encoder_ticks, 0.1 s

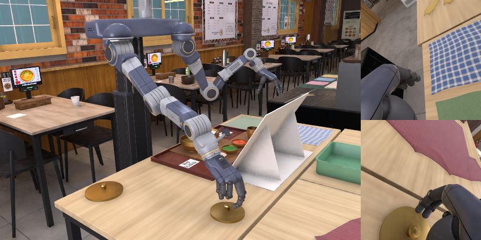R joints 8 58 28 26 -13 -46 -18, 721 -347 48, 0 0 -100, 99 -13 0, 45, tips 15 17 125, 23 77 125, 6 77 125, -10 40 66, -21 39 60. L joints 67 35 -15 93 27 -92 -22, 408 550 183, 0 0 -100, -94 -35 0, 96, tips 15 12 123, 21 -106 124, 4 -106 125, -13 -107 122, -28 -104 102. Torso joints 634. Base. Camera 1167 -1057 547, -64 72 -28, 75 66 -4
2144,2711,2364,2341,1903,1529,1847,45,15,17,125,23,77,125,6,77,125,-10,40,66,-21,39,60,2810,2445,1875,3105,2356,999,1801,96,15,12,123,21,-106,124,4,-106,125,-13,-107,122,-28,-104,102,634,0,0,2048

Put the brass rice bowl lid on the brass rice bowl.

2142,2709,2365,2347,1904,1526,1846,45,15,17,125,23,77,125,6,77,126,-10,40,67,-21,39,60,2811,2445,1875,3105,2356,999,1801,96,15,12,123,21,-106,124,4,-106,125,-13,-107,122,-28,-104,102,634,0,0,2048
